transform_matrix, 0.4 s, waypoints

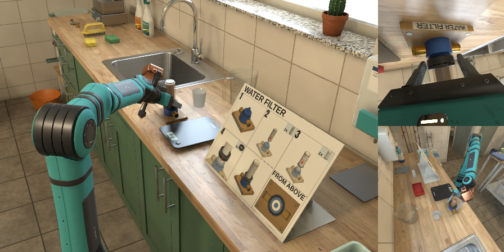R 610 471 59, 76 30 -58, -37 93 0, 76. Base. Camera -93 -766 771, 47 73 -50, 84 -54 0
matrix: -0.537 -0.369 0.759 0.610 -0.214 0.929 0.301 0.471 -0.816 0.000 -0.578 0.059; gripper: 0.076
base: 0.000 0.000 0.000

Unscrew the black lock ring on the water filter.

matrix: -0.574 0.092 0.814 0.611 0.051 0.996 -0.076 0.469 -0.817 -0.002 -0.576 0.059
